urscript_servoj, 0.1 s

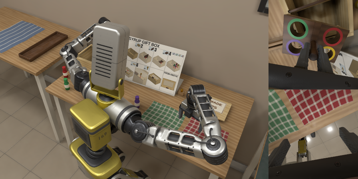R joints 138 71 -121 128 -70 93 -126, 320 -278 191, 0 0 -100, 0 -100 0, 110. L joints 77 76 -53 87 86 -114 86, 402 482 199, 0 0 -100, 97 -24 0, 17. Torso joints 349. Base. Camera -434 -689 1150, 50 54 -67, 73 -68 0
servoj([2.4057, 1.2370, -2.1196, 2.2388, -1.2226, 1.6149, -2.2040]) # right
rq_move(0) # right
servoj([1.3358, 1.3242, -0.9259, 1.5260, 1.4935, -1.9872, 1.5010]) # left
rq_move(215) # left
set_torso([0.349])
set_base([0.000, 0.000, 0.0000])

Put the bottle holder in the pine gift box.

servoj([2.4057, 1.2380, -2.1199, 2.2389, -1.2229, 1.6151, -2.2046]) # right
servoj([1.3435, 1.3049, -0.9220, 1.4514, 1.4492, -1.9839, 1.5808]) # left
rq_move(255) # left
set_base([0.000, 0.000, 0.0004])
